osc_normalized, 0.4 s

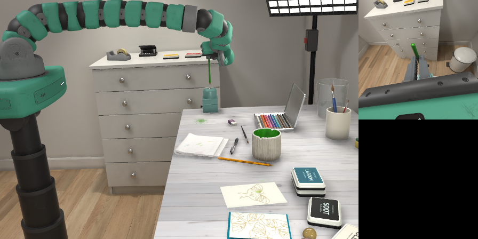R 685 401 253, -26 84 -48, 95 30 0, 7. Camera 697 -1222 519, -9 94 -32, 99 8 -6

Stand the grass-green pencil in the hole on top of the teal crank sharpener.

[-0.010, -0.008, -0.063, 0.000, 0.000, 0.000, 1.00]
